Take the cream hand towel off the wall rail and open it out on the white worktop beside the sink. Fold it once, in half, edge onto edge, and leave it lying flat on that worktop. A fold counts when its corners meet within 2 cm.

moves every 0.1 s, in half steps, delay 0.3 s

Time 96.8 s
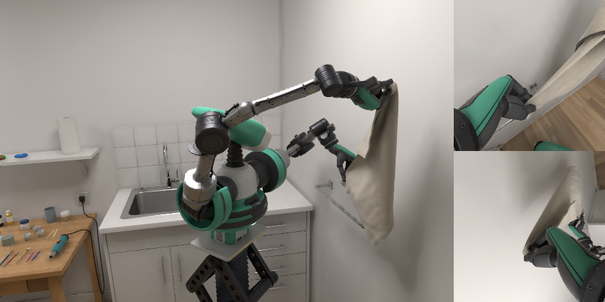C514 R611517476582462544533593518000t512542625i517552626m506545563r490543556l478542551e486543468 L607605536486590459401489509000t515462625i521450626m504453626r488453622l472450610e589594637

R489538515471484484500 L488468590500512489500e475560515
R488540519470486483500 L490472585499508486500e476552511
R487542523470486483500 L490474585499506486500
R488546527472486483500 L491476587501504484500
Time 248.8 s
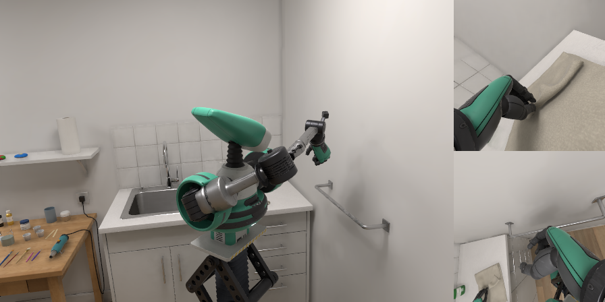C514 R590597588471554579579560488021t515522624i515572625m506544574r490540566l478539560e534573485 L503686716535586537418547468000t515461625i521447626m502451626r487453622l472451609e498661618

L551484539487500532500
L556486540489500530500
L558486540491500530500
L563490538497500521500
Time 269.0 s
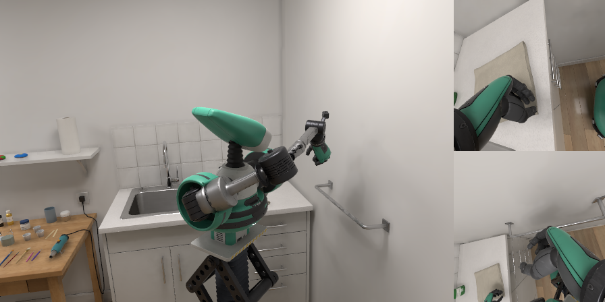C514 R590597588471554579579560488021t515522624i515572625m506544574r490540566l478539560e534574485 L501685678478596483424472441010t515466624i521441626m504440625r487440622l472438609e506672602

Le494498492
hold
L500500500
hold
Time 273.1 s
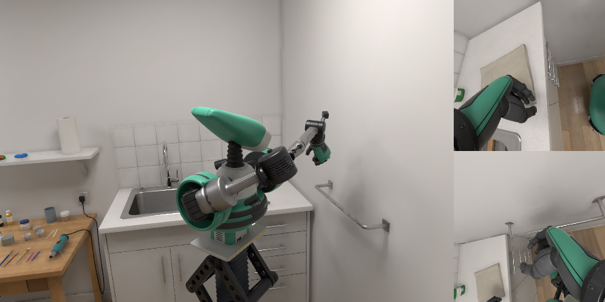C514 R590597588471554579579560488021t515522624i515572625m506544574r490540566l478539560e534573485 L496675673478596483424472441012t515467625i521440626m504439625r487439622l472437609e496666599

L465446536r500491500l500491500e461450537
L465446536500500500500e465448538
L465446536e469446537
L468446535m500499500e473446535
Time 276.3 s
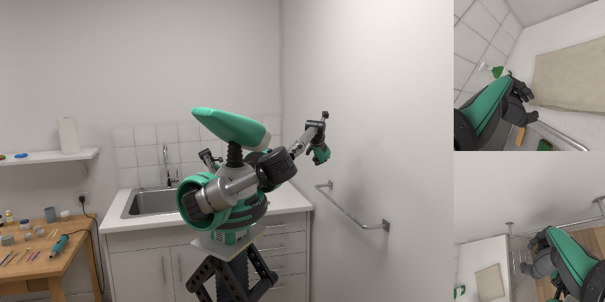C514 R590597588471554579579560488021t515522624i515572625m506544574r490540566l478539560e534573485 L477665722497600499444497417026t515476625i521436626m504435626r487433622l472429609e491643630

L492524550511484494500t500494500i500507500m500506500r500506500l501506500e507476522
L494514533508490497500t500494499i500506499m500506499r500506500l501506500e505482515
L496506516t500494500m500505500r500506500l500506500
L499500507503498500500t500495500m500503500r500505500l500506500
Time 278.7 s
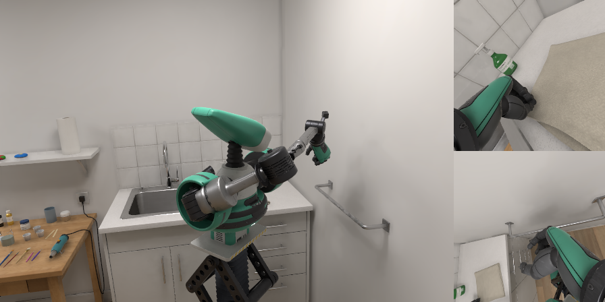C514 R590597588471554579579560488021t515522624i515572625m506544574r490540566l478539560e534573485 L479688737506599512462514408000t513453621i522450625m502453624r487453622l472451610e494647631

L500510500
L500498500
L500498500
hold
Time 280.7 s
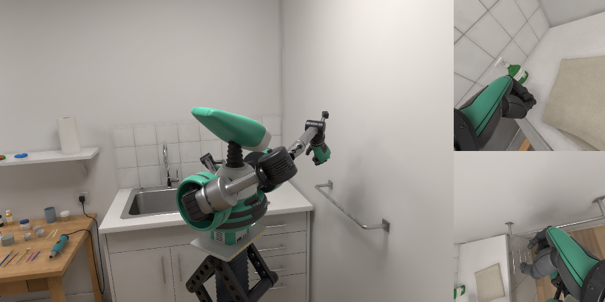C514 R590597588471554579579560488021t515522624i515572625m506544574r490540566l478539560e534573485 L479669739506599512462514408000t513451621i521450625m502452624r487450622l473448610e491638634

L496482478499502501500t499528503i499477503m499473504r500480501l498480502
L497468462494504503500t499538503i501471502m498467502r500471500l500473500
L496458448492504503500i500475500m501478499l501479499e483510474
L495450441492506503500t500515500i499486498m501490498r500487499l502488498e491514478
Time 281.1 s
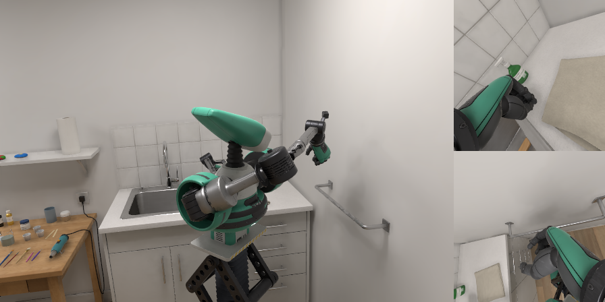C514 R590597588471554579579560488021t515522624i515572625m506544574r490540566l478539560e534573485 L478668738506599512462514408000t514453620i523449626m503450624r487447622l472444610e490639633

L493448439493506502500t501504500l501495499e496516483
L493448439492504503500i499497499m501498500e492510482
L493450439492504503500i499499499
L493452439492506503500
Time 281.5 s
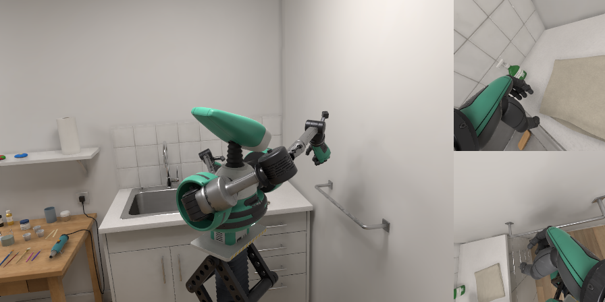C514 R589597588471554579579560488021t515522624i515572625m506544574r490540566l478539560e534573485 L477660728503600508459509409056t513489624i523419627m503418626r487418622l472417610e487641628

L493456445492506503500t501499501i499501500
L497466459493504502500i499501500e481486482
L498478476e484486488
L500490489
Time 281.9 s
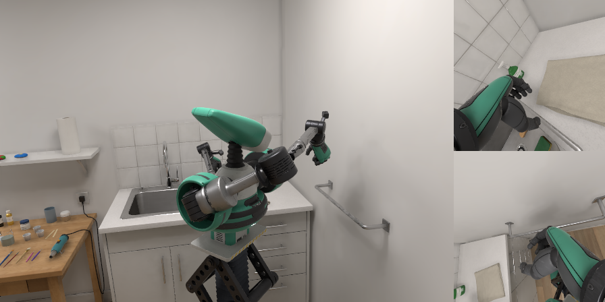C514 R590597588471554579579560488021t515522624i515572625m506544574r490540566l478539560e534574485 L476649715501600504456504410059t514490624i522416626m504417626r487416622l472415610e484643623

hold
hold
hold
hold
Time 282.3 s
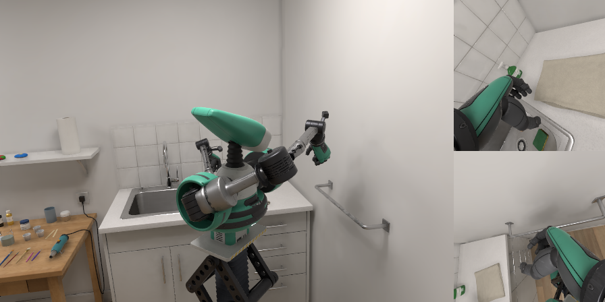C514 R590597588471554579579560488021t515522624i515572625m506544574r490540566l478539560e534573485 L475644709500600501454501411057t515489625i521417626m504417626r487416622l472415610e481641620

hold
hold
hold
hold
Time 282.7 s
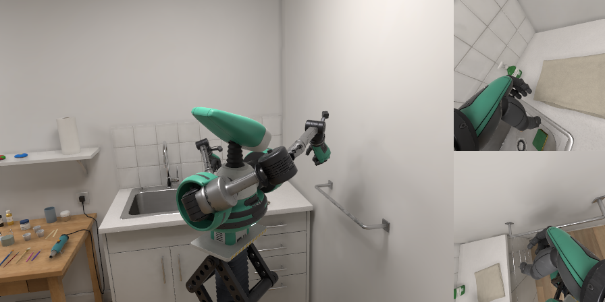C514 R590597588471554579579560488021t515522624i515572625m506544574r490540566l478539560e534573485 L475644709500600501454501411057t515489625i521417626m504417626r487416622l472415610e481641620

hold
hold
hold
hold
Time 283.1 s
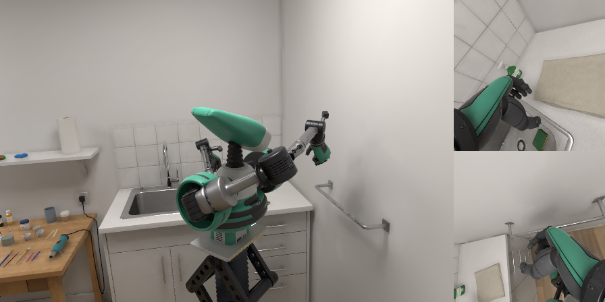C514 R590597588471554579579560488021t515522624i515572625m506544574r490540566l478539560e534573485 L475644709500600501454501411057t515489625i521417626m504417626r487416622l472415610e481641620

done
